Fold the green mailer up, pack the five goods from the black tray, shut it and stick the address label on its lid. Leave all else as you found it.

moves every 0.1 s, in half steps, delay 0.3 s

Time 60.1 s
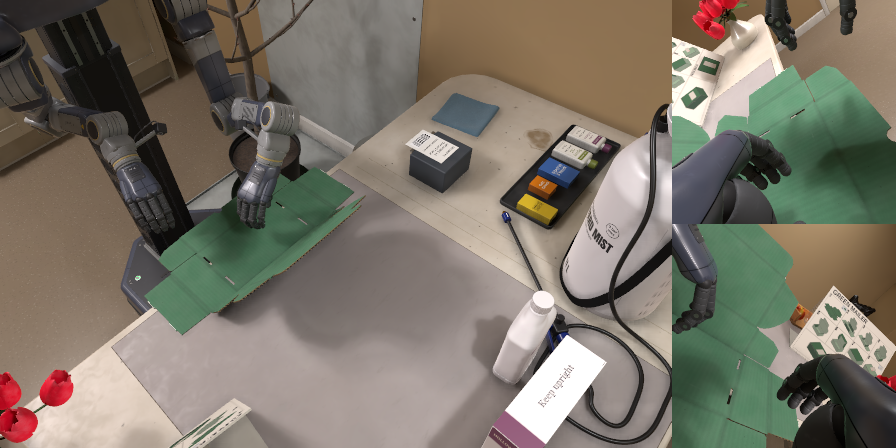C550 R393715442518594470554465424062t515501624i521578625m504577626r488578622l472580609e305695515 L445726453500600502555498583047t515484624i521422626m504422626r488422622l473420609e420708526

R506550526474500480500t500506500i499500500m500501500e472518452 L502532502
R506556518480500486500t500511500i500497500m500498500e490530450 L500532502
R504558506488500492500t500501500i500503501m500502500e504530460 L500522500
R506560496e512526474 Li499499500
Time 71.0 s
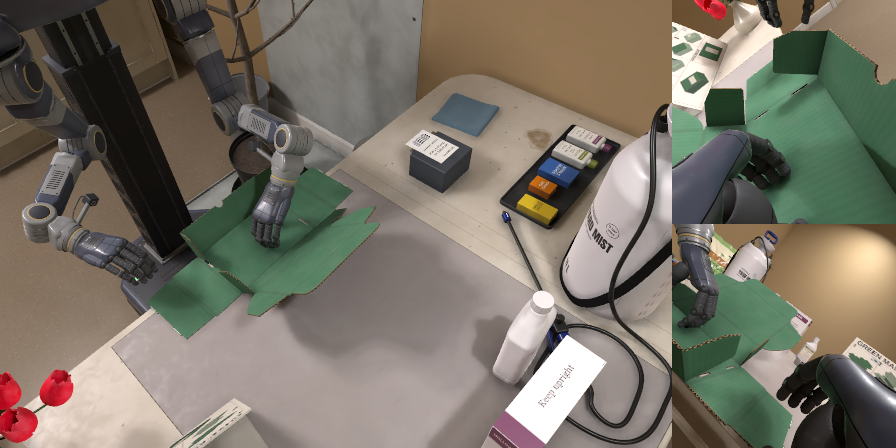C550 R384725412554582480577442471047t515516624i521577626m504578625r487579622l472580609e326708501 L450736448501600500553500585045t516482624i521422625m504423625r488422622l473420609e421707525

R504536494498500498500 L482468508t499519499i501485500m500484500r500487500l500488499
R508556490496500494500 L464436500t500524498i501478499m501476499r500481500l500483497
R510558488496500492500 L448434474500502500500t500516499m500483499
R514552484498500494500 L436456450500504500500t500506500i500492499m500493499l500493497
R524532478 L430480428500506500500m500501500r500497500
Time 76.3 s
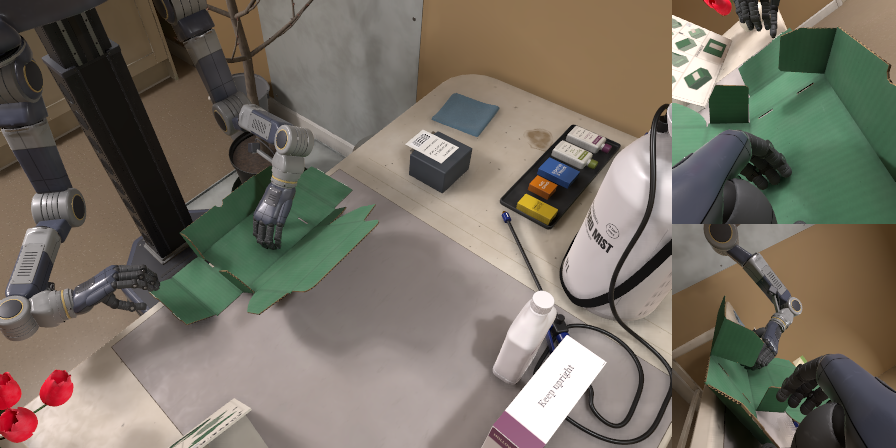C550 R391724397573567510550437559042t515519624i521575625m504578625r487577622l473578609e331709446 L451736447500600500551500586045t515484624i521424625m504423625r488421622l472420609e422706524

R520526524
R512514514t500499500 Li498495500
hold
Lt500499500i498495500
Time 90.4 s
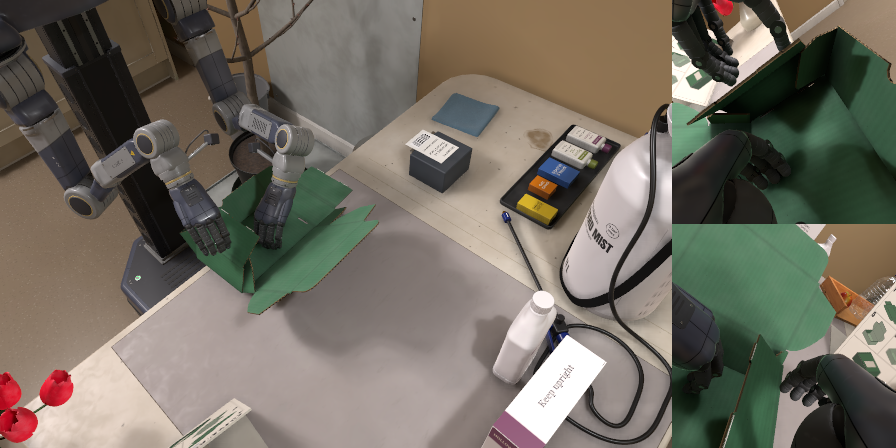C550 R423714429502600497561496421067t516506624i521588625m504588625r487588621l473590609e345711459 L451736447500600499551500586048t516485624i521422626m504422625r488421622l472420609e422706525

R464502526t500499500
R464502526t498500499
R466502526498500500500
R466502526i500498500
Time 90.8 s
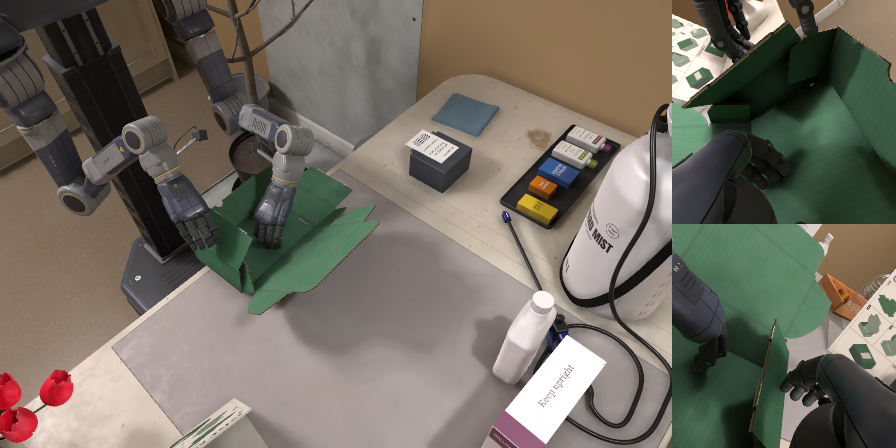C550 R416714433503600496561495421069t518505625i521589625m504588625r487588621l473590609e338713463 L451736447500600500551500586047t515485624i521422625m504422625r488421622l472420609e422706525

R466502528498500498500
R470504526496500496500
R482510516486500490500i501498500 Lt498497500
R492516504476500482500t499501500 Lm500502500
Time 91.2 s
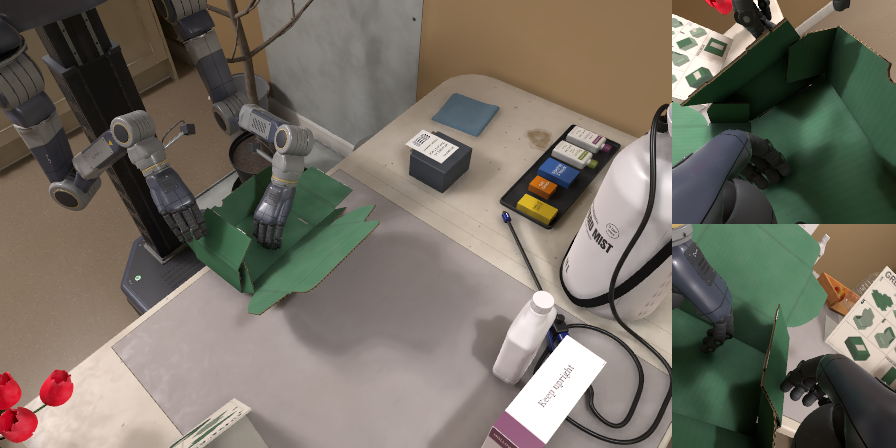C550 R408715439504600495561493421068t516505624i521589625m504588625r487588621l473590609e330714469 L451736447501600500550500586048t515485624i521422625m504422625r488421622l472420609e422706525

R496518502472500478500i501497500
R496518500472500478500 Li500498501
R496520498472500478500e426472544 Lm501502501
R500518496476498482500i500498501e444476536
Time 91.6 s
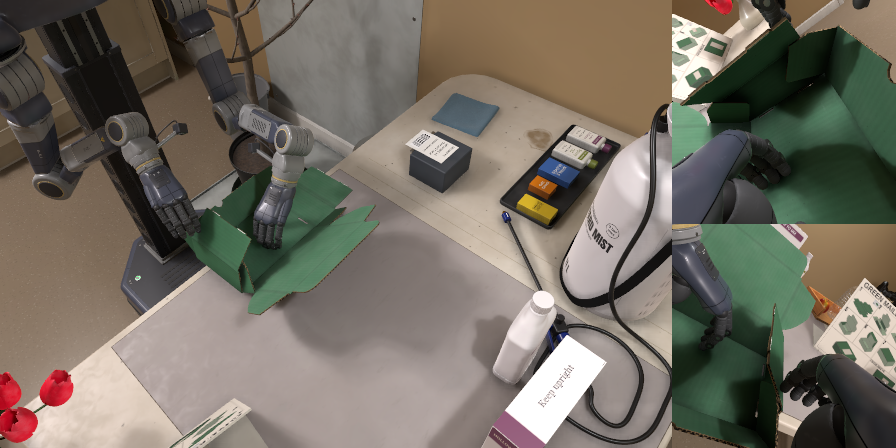C550 R405717441514597482559477423068t515505624i521588625m504588625r487588621l473590609e317713477 L451736447501600500550500586047t515484624i521422625m504422625r488421622l472420609e422706525

R510512488486498490500
R520506478498500498500
R526500472504500502500 Lm500499500
R528498472506500504500i500501500 Lt500499500
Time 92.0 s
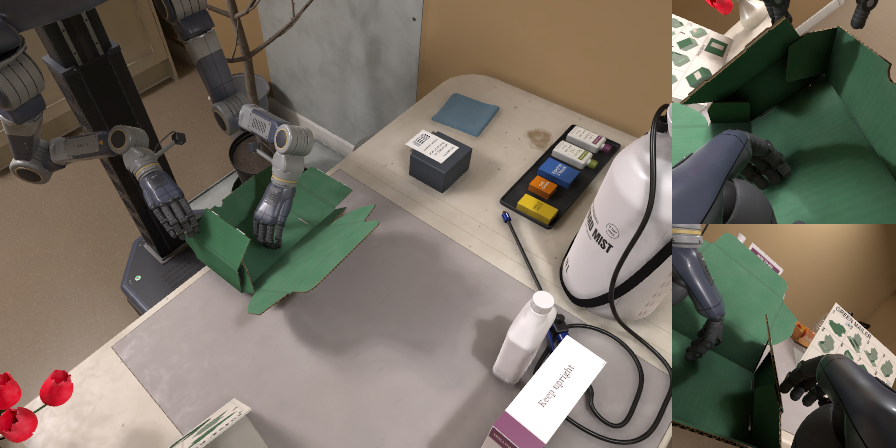C550 R405720440527589464555455430067t515506624i521587625m504588625r487588621l473590609e301708486 L451736447501600500550500586045t514483624i521422626m504423626r488421622l472420609e422706525

R528498474508500506500
R528500476508500508500
R526502482508500508500t501502501 Lt501500500
R524506492510498508500t501504501i501501500 Lm500499500
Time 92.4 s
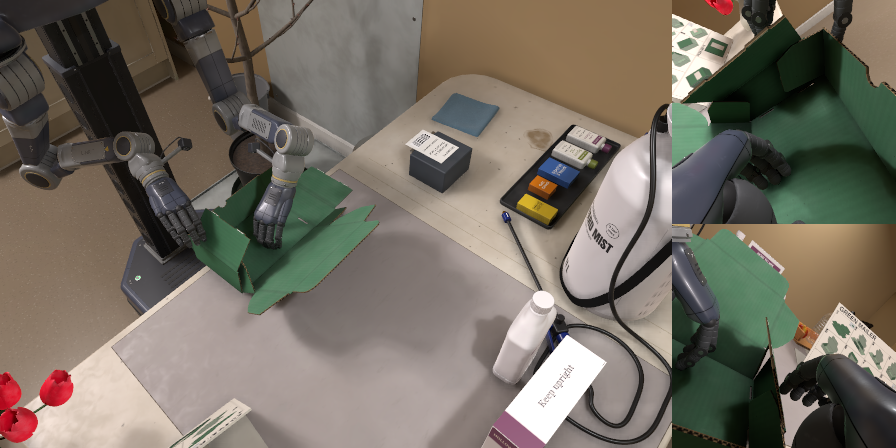C550 R410720434526591467555458428068t515504624i521586626m504588625r487588621l473590609e307710483 L451736447501600500550500586045t514483624i521422626m504423625r488421622l472420609e422706525

R524508502512498510500t502504501 Li501498500
R522510508514500510500t502509501i502499500m500499500r500495500l500495500 Lt501501500
R516510508t503516500i502494500m500497499 Li501498500
R510508506t503525499i502489500m500495499 Lm499499500
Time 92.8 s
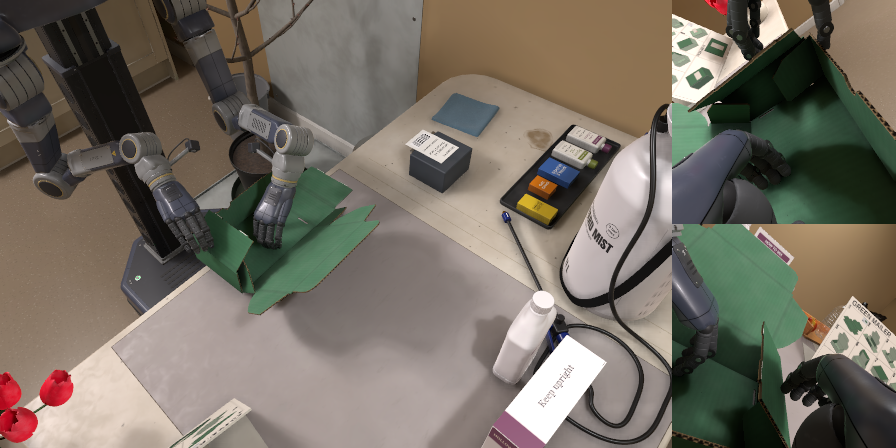C550 R414720431521594473558466426073t512500624i519589626m504588625r487588621l473590609e317713477 L451736447501600500550500586045t514483624i521422626m504423625r488421622l472420609e422706525

R506506506502498502500t504529498i501486500m500494499 Lt501501500m499498500
Rt505525499i501488500
Rt504516499m500495500r500497500l500497500
Rt504509500i501495500m500497501 Lt502501500
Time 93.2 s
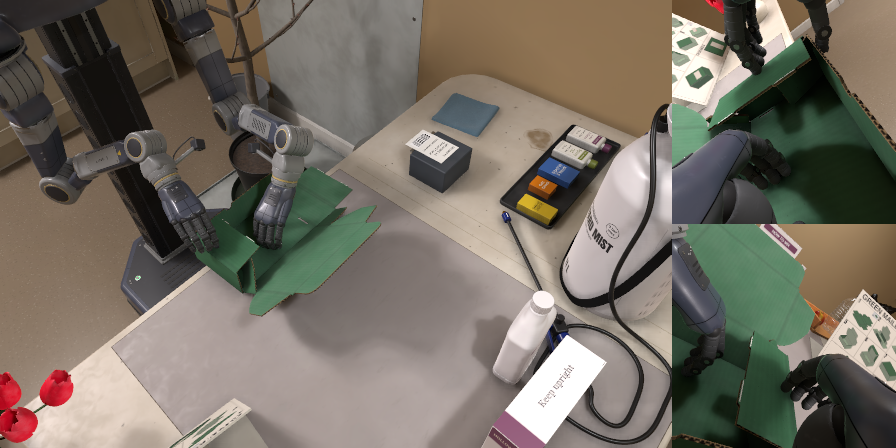C550 R416720432518596477558471424064t512508624i520588625m504586625r487583621l473585609e322714474 L451736447501600500550500586046t514484624i521422625m504423625r488421622l472420609e422706525

Rt504507500i500496500 Lm500499501
Rt504505500i500498500m500499500 Lt502502500i500499501
Rt504504500i500499500
Rt503503500i501500500m501500500
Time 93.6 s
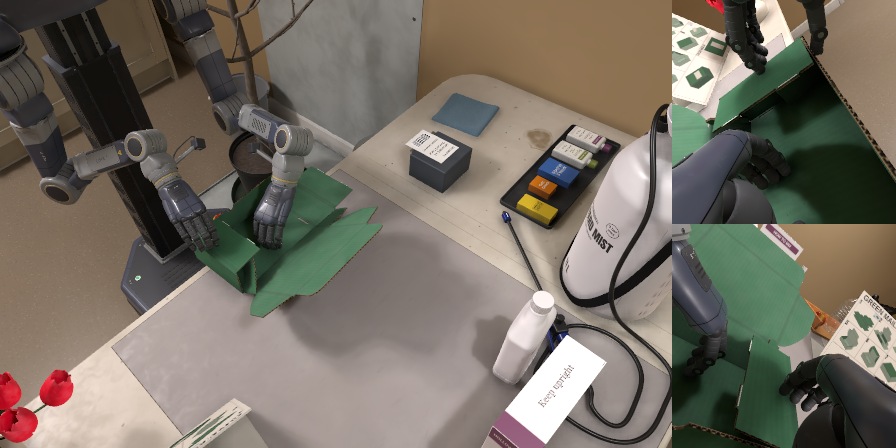C550 R417720433517596477559471424059t511510624i521584625m504584625r487581621l473583609e322714474 L451736447501600500550500586046t514483624i521422625m504422625r488421622l472420609e422706525

Rt503502500
Rt503502500i501501500 Lt499500501
Rt503501500 Li501499501
Lt499499500m501499500
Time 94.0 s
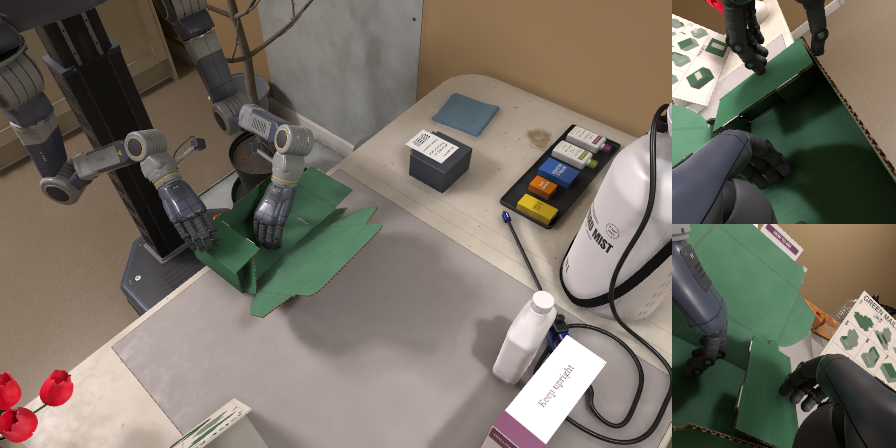C550 R417720433517596477559471424060t512509624i521584625m504583625r487581621l473582609e322714474 L451736447501600499550500586047t516485624i521422625m503422625r488421622l472420609e422706525

Ri500501500m500501501
hold
L498500506t499500500m500501500
Rt502501500 L500464508
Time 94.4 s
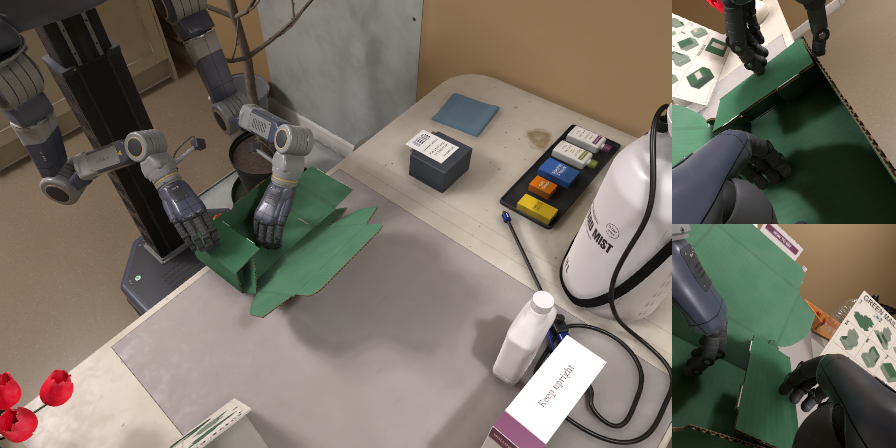C550 R417720432517596477559471424062t513507624i521585625m504583624r487581621l473582609e323714474 L451736447501600500550500586047t516484625i521422626m504422625r488421622l472420609e422706525

L502428508i500500499
L504408508502498498500i499501499e516484474
L514414518500492500500e516484478
L532430536500486502500
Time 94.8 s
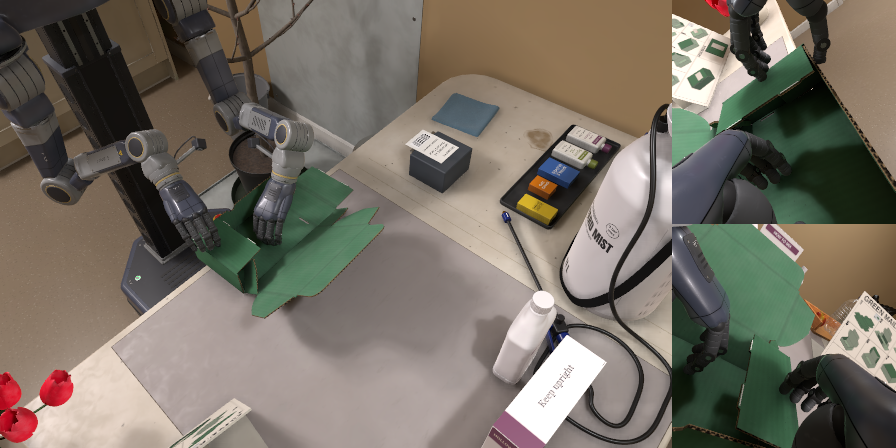C550 R417720432517596477559471424063t514507624i521586625m504584625r487581621l473582609e323714473 L452731448501600501550499586047t515484624i522421626m504422625r488421622l472420609e423706524

L546452556500480500500
L554474570500476500500
R498508502 L556484576500476502500
L560484576500476500500
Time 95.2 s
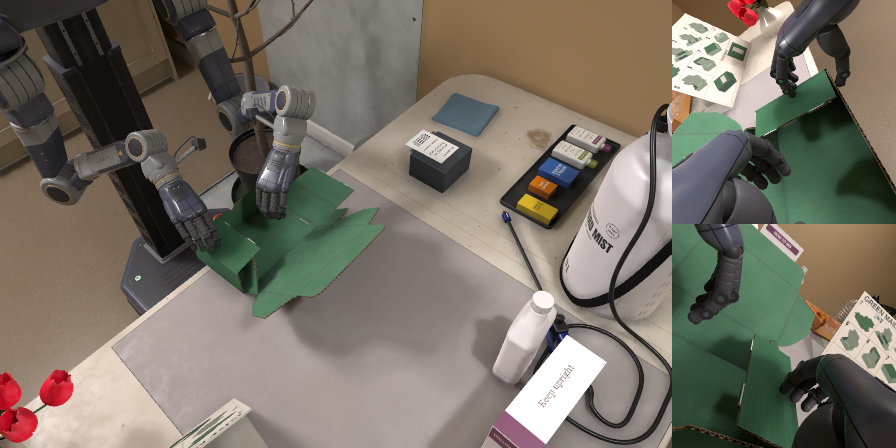C550 R417720432517596477559471424064t514507624i521586625m504585625r487581621l473582609e323714473 L457714454501600501544499590047t515484624i521422625m504422625r488421622l472420609e426703521

L562480576500474500500
L562478578500474500500
L568480566500476500500
L580486538500476500500
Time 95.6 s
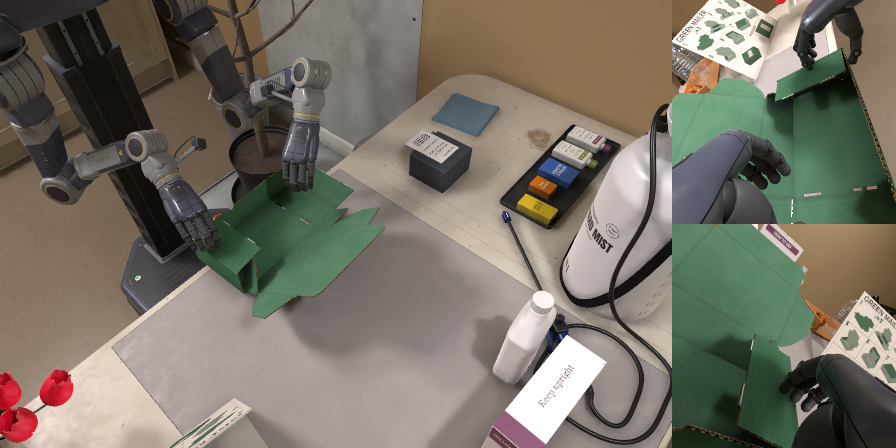C550 R417720432517596477559471424064t514507624i521586625m504585625r487581621l473582609e323714474 L470710470501600500526500597047t515484624i521422625m504422625r488421622l472420609e429704525

L588492504500480500500
L586496470500484500500
L582500448502486498500
L582500442502488498500
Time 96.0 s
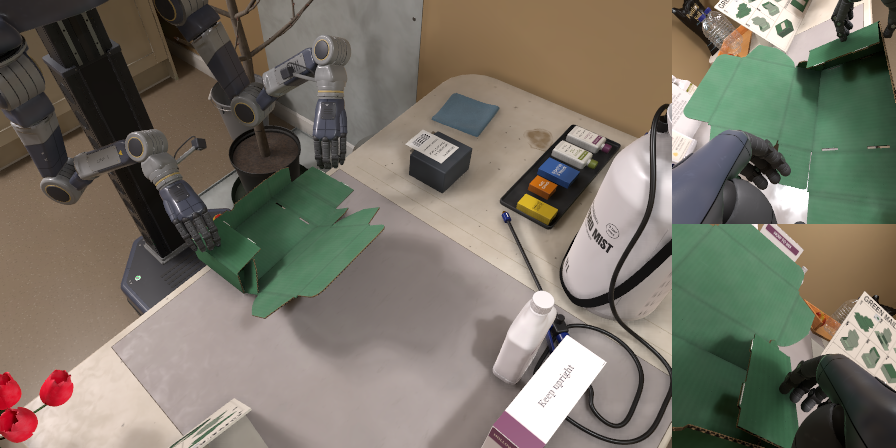C550 R417720432517596477559471424064t514507624i521586625m504585625r487581621l473582609e323714474 L486706481500600500507500600047t515484624i521422625m504422625r488421622l472420609e435702528

L566500452500492498500
L532500474
L506500492498498498500
hold
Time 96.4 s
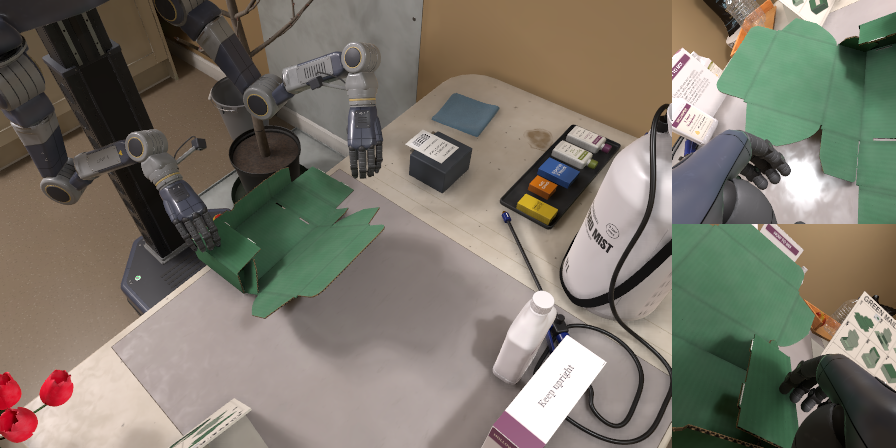C550 R417720432517596477559471424064t514507624i521586625m504585625r487581621l473582609e322714474 L505706471499600501497499600047t515484624i521422625m504422625r488421622l472420609e446693523

L496498500
L508506486500498498500
L534522456500494500500
L554532434500490500500
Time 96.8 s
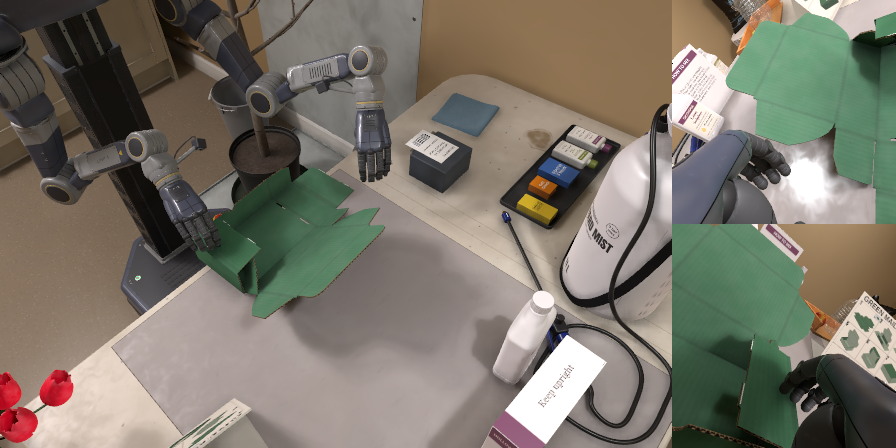C550 R417720432517596477559471424064t514507624i521586625m504585625r487581621l473582609e322714474 L507706469500600500496500600047t515484624i521422625m504422625r488421622l472420609e448690521

L562534428500488498500
L548528430500492498500
L516516434500500498500
L484502442498508498500
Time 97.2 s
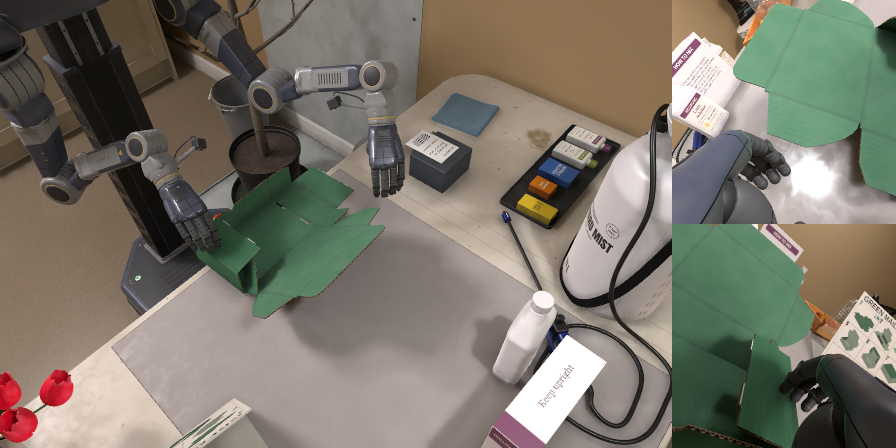C550 R417720432517596477559471424064t514507624i521586625m504585625r487581621l473582609e322714474 L516711459499600500491500600047t515484624i521422625m504422625r488421622l472420609e451685518

L464488452498514498500
L456472474500518498500
L454450504500520498500
L454438528500520500500
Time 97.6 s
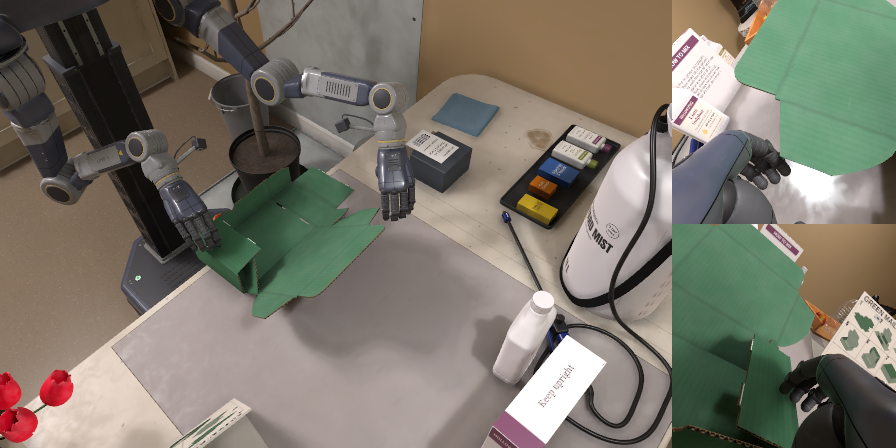C550 R417720432517596477559471424064t514507624i521586625m504585625r487581621l473582609e322714474 L518714446499600500493500600047t515484624i521422625m504422625r488421622l472420609e455674512

L454436538500520502500
L452444542500518502500
L450458544500512502500
L448468544500508502500
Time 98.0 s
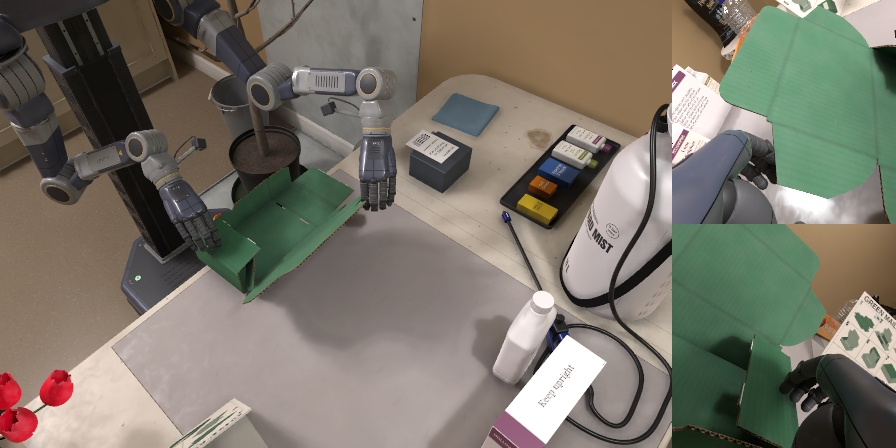C550 R417720432517596477559471424064t514507624i521586625m504585625r487581621l473582609e322714474 L508703447501600500507500600047t515484624i521422625m504422625r488421622l472420609e453677511

L448476542500506502500
L452482540502504502500
L456488534502504502500
L460494532502504500500e480522504
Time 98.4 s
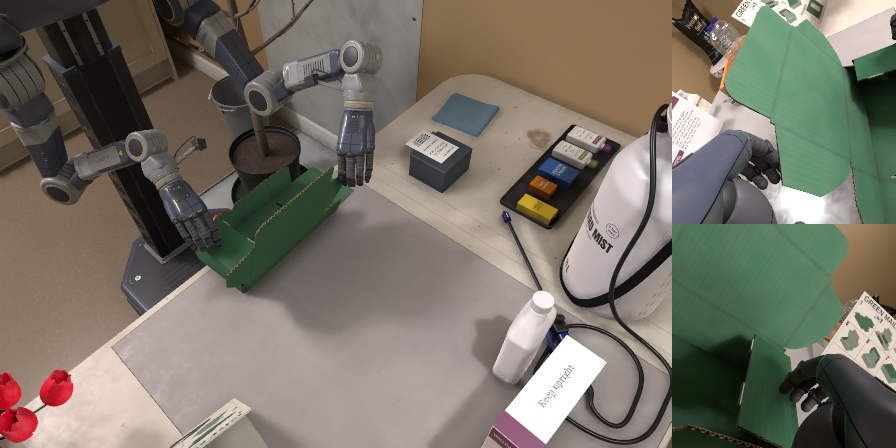C550 R417720432518596477559471424064t514507624i521586625m504585625r487581621l473582609e322714474 L497694457501600499516501599047t515484624i521422625m504422625r488421622l472420609e450683513

Rr500499500l500499500 L460496534500504500500
L468496530500504502500
L484496516
Li501501500
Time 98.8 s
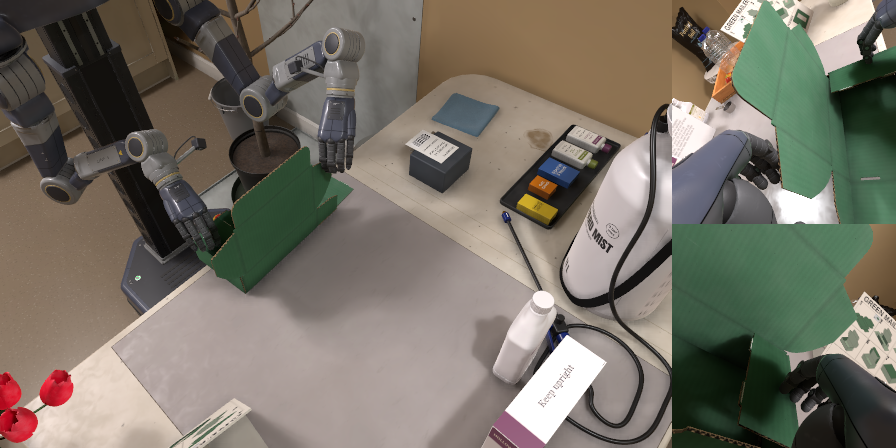C550 R417720433518596477559471424064t515507624i521586625m504585625r487581621l473582609e322714474 L488692464501600500519500598047t515484624i521422625m504422625r488421622l472420609e445689515

hold
hold
hold
R504512498508498506500
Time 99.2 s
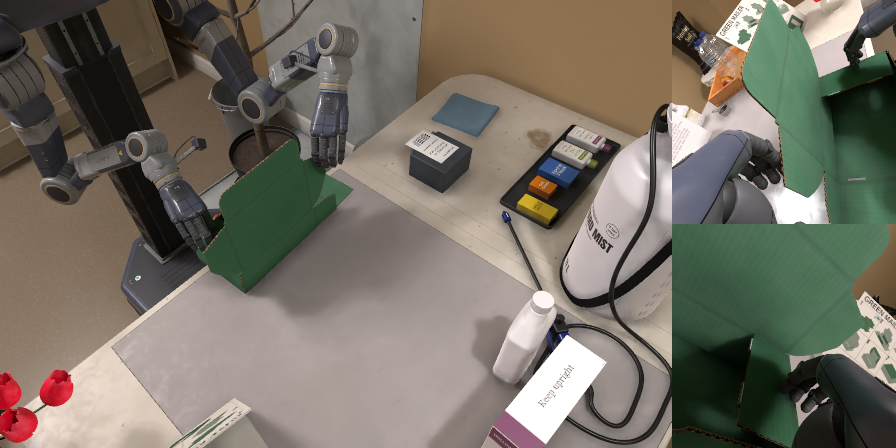C550 R417720433517596477559471424064t515507624i521586625m504585625r487580621l473582609e322714474 L485692467500600500520500598047t515484624i521422625m504422625r488421622l472420609e444691517

R512518496514496510500 Li500501500
R514518502512496510500
R510520510508498508500
R506520512
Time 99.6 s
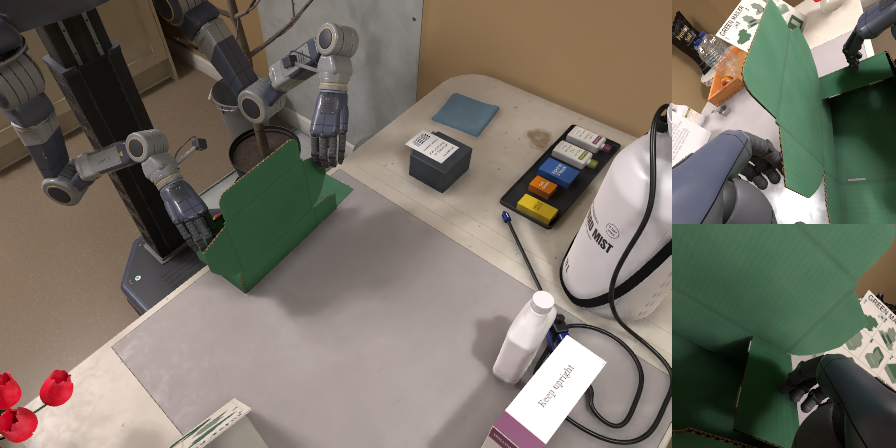C550 R418720432516597480560474424064t514506624i521586625m504585624r487580621l473582609e324714473 L485691467500600500520500598047t515484624i521422625m504422625r488421622l472420609e444691516

R502520510
hold
Li500499500
L504500502
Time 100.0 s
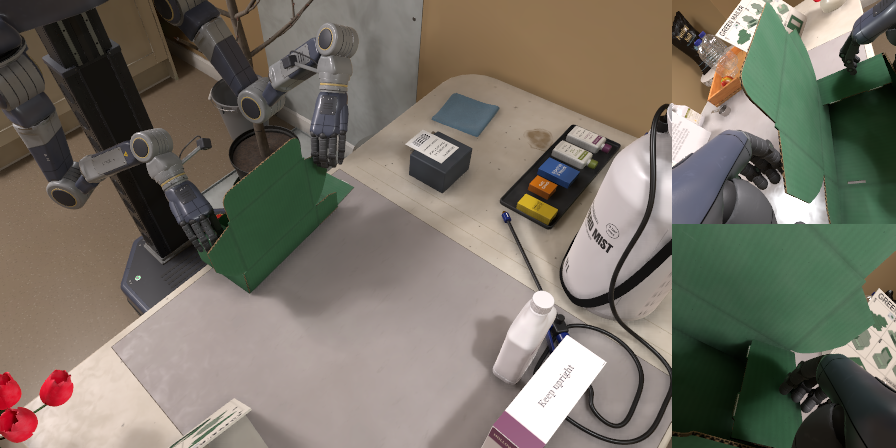C550 R420721433513598482561478424065t514506624i521586625m503586624r487580621l473582609e328714470 L485691467500600500520500598046t515484624i521423625m504422625r488421622l472420609e444691516

L524500512500502500500i499499500
L546500524
L558502528500504500500
L552506532
L512520546496492500500i501500500
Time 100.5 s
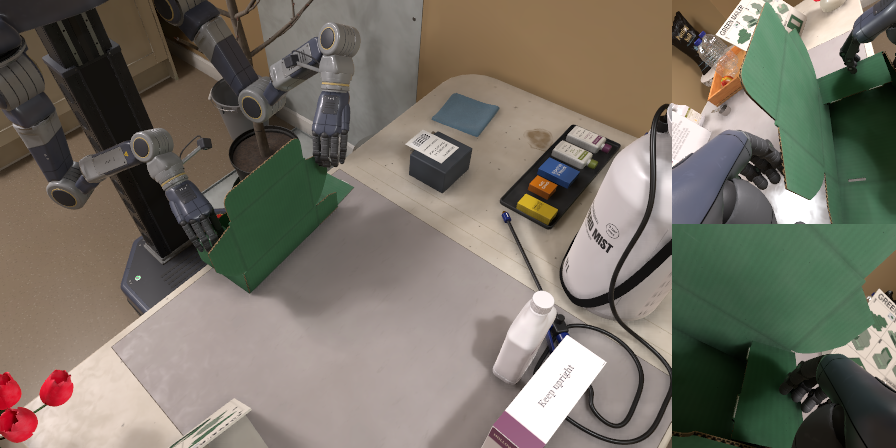C550 R420721433513597482561478424065t514506624i521586625m503586624r487580621l473582609e328714470 L487691468500600500521500598047t515484624i521422625m504422625r488421622l472420609e445690517

L470534562492484500500
L444540568490480500500
L432538558492482500500
L428534518
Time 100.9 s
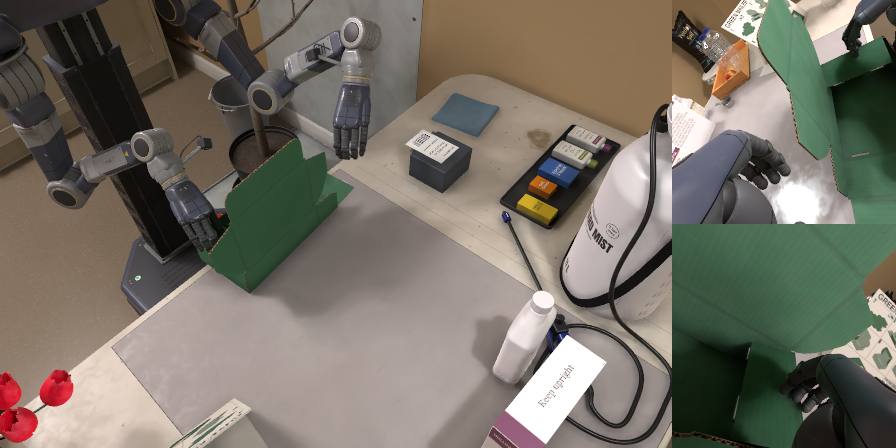C550 R420721433513597482561478424065t514506624i521586625m502586624r487580621l473582609e328714470 L496694476500600499520501598047t515484624i521422625m504422625r488421622l472420609e449689521

L428530472502504502500
L432524440506514502500
L436520426506518500500
L438518420506518498500
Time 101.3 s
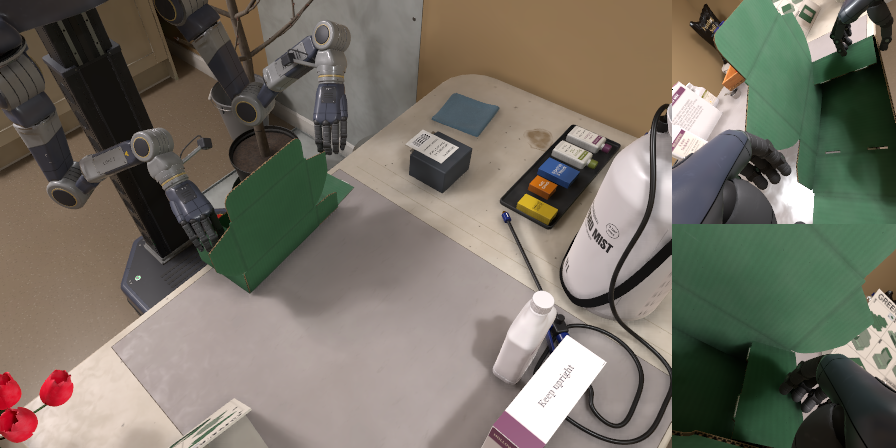C550 R420721433513597482561478424065t514507624i521586625m502587624r487580621l473582609e328714470 L482702487501600493508507599047t515484624i521422625m504422625r488421622l472420609e433703528

L436516420506518500500
L436518422506518500500
L440524428504518498500
L454540440502518498500
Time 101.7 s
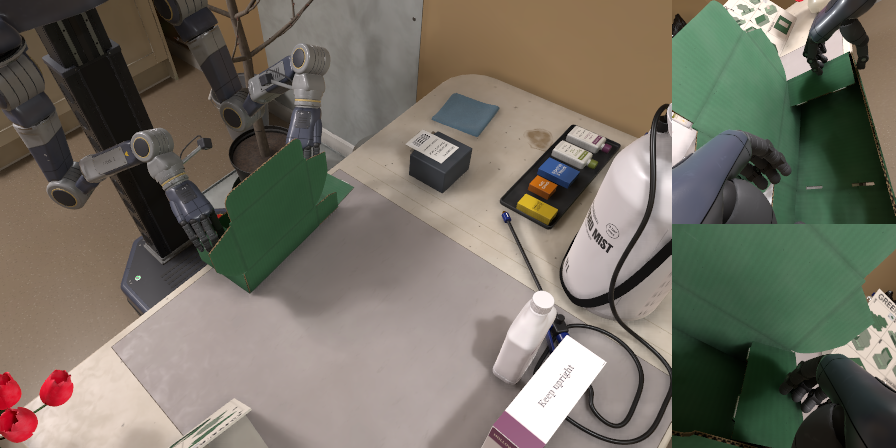C550 R420721433513597482561478424065t514507624i521586625m502587624r487580621l473582609e328714470 L468707472500600497520503598047t515484624i521422625m504422625r488421622l472420609e427705526

R500516504508500504500 L468560452502518500500
R504512502518498512500 L484572464502516500500
R506506498528498522500 L496576474500514500500
R508502498532496526500 L500574480498512500500
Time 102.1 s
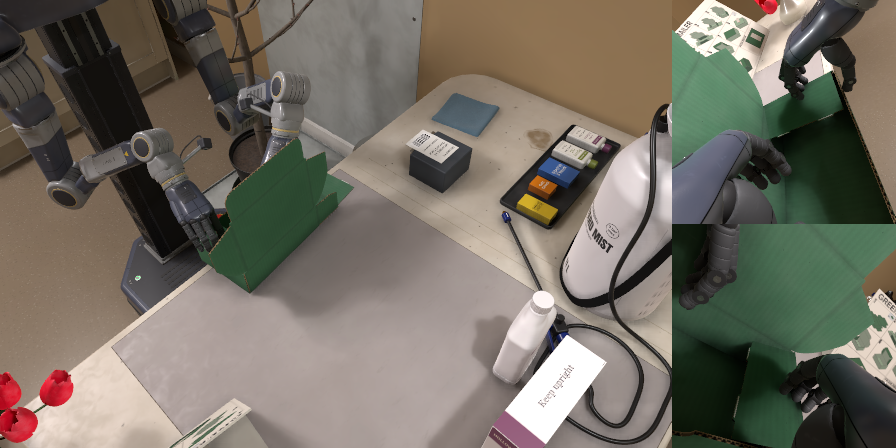C550 R420721433513597482561478424065t514507624i521586625m502587624r487580621l473582609e328714470 L455713456501600501533499594047t515484624i521422625m504422625r488421622l472420609e424705523

R508500498534496526500 L498568486498510500500
R504498496534498526500 L498552492
R500496496530498524500t500500501i500502500m501505501r500509500l500505501 L500536498
R498498498520498516500t500498500m501507501r500511500l500507501 L500518500
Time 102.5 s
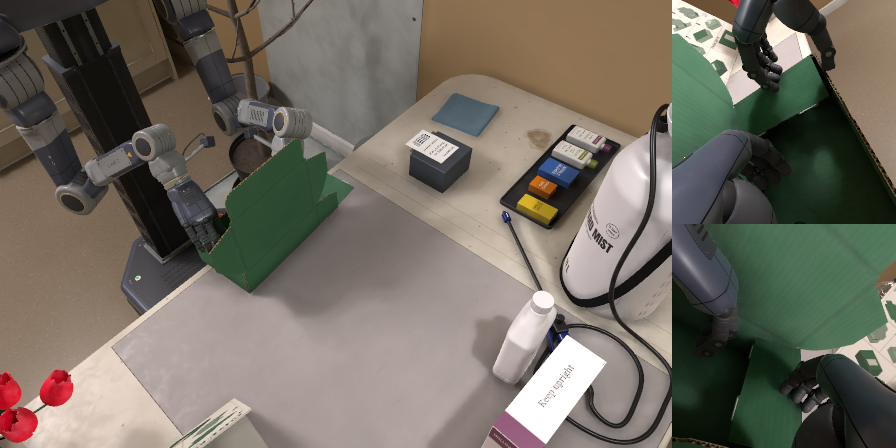C550 R421719433502600496564495423065t514505624i521586625m503584624r487580621l473582609e338713463 L453729450501600502544498590047t515484624i521422625m504422625r488421622l472420609e422706524

Rt500498500i500502500m500507501r500508500
Rm500506502l500503499 Li499498501m500498501
Rm500506502l500502499 Lt501500500
Rt500506500i500495500m500498502r500496500l500499499 Lm499497501
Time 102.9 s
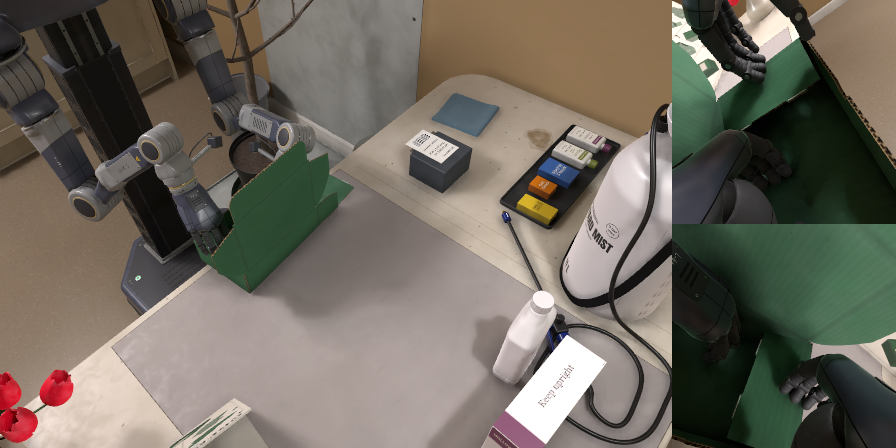C550 R421717432487598514564519426064t515507625i521587625m504584624r487585621l473587610e350709455 L453736448501600500546499589045t515484624i522423625m504424625r488421622l472420609e421707525

R502508494504500502500t500513500i500487500m500489501r500488500l499492499
R506508488506500504500t500513500m500488501r500488500 Li498497500
R508508486508500506500t500511500i500488500m500488500r500488500
R508508486506502506500t500510500i500488500m500488500r500488500l500493499 Lm500497500
